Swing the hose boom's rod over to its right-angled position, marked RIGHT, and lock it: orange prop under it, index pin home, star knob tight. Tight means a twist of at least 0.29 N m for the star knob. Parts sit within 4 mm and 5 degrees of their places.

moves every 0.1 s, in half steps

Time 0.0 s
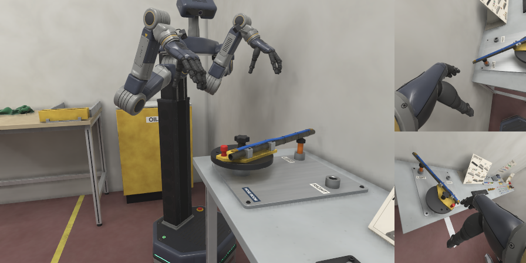C514 R490511462500600500581500442096t515488623i521606624m504606625r487607622l472604602e434525492 L567502533500600500419500559096t515512623i521394624m504394625r487393622l472396602e512516565

R500498503 L500498503
B500499497
B501498488
L497500503 B503496476
B504494463
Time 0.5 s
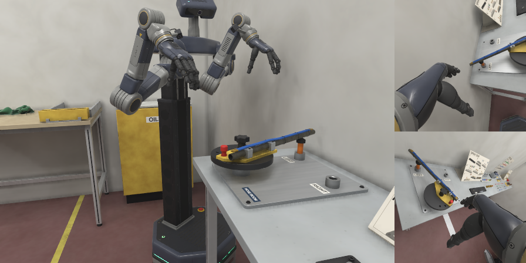C514 R483510461500600500578500438096t515488623i521606624m504606625r487607622l472604602e430525492 L564502527500600500422500563096t515512623i521394624m504394625r487393622l472396602e511516563

B505492453
B506491444
B506490437
R500498506 B507489431
B507488426
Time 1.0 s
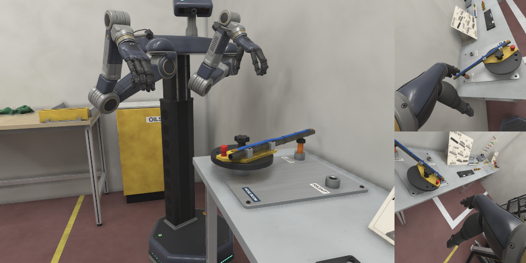C514 R448511459500600500561500421096t515488623i521606624m504606625r487607622l472604602e406525502 L543502505500600500439500579096t515512623i521394624m504394625r487393622l472396602e500516553

B507487424
B507487425
B507488427
B507489431
B507490437
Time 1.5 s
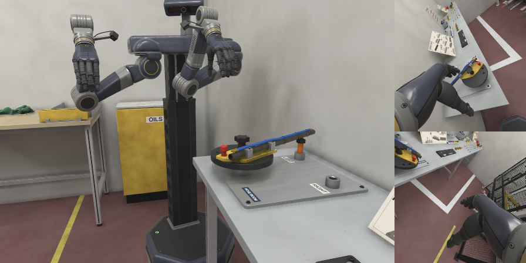C514 R408511468500600500537500407096t515488623i521606624m504606625r487607622l472604602e379525521 L512502486500600501464500593096t515512623i521394624m504394625r487393622l472396602e484516543

B506491444
B504492453
B503494464
B503496476
B502498488
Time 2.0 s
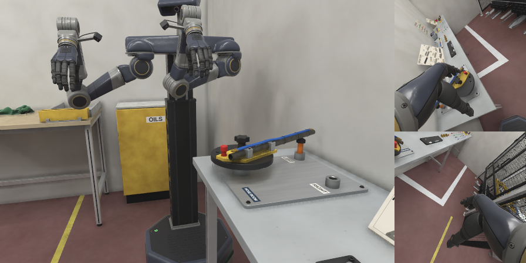C514 R389511477500600500523500403096t515488623i521606624m504606625r487607622l472604602e367525535 L494502479501600500477500597096t515512623i521394624m504394625r487393622l472396602e474516540

hold
hold
hold
hold
hold
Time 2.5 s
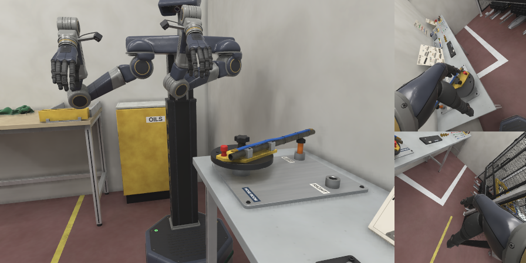C514 R389511477500600500523500403096t515488623i521606624m504606625r487607622l472604602e366525536 L494502479500600500477500597096t515512623i521394624m504394625r487393622l472396602e474516540

hold
hold
hold
hold
Ri501500500r500489501l500498501
Ri502500500m501500500r500458494l502476507
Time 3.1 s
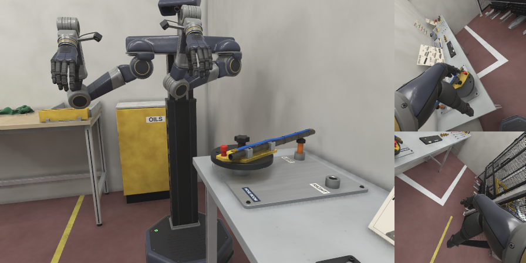C514 R389511477500600500523500403096t515488623i522605624m504606625r487600622l472602603e367525536 L494502479500600500477500597096t515512623i521394624m504394625r487393622l472396602e474516540

Ri502500500m502500500r502437467l506446496
Rm502500500r503449447l507439468
Rr502476456l505461455
Rl501489465
Rr500500496l500501484
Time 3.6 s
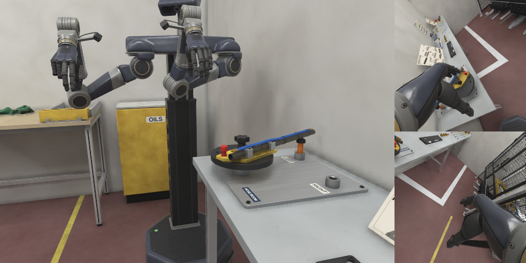C514 R389511477500600500523500403096t515488623i523606624m506606625r490539570l478539564e367525536 L494502479500600500477500597096t515512623i521394624m504394625r487393622l472396602e474516540

Rr500500498l500501494
Rr500501496l501500497
Li501500500r500511501l500502501
Rr500500498 Li502500500m501500500r500542494l502524507
Rr500500499 Li502500500m502500500r502563467l506554496
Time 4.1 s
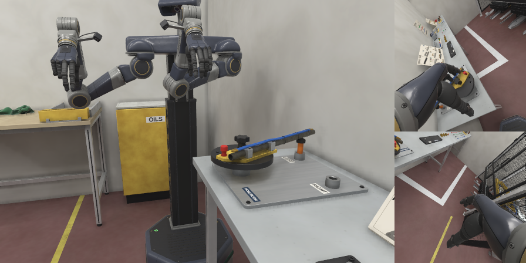C514 R389511477500600500523500403096t515488623i523606624m506606625r490540567l479539560e367525536 L494502479500600500477500597096t515512623i522395624m505394625r487422620l473411608e474516540

Lr503551448l507561468
Ll505539455
Ll501511465
Ll500499484
Lr500500495l500499494
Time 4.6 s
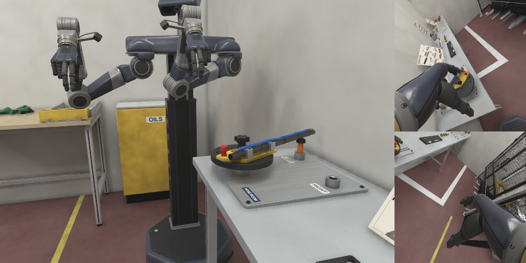C514 R389511477500600500523500403096t515488623i523606624m506606625r490540566l479539560e367525536 L494502479500600500477500597096t515512623i523394624m506394625r490460570l478461562e474516540

R510500501e497496506 L509502503t500499500l501500497
R521502498500502500500t500501500i501499500m500499500e493490513 L518504504i501501500m500501500e497498503
R530504498500504500500e490486516 L528508503e493494510
R537504497500504500500e489484514 L535510504t500498501i500502501m500503500e490492513
R542504497500504500500t500501501m500499500e489480511 L541512507e490492513
